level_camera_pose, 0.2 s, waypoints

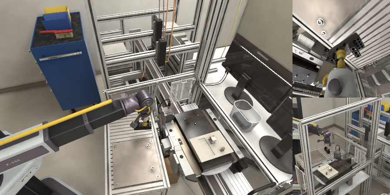R -11 787 545, 0 100 0, -95 0 32, 0. Camera 866, 0 73 68, 100 0 0
R497697386500600500405500532000

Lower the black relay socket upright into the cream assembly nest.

R507689376500600500419500558000
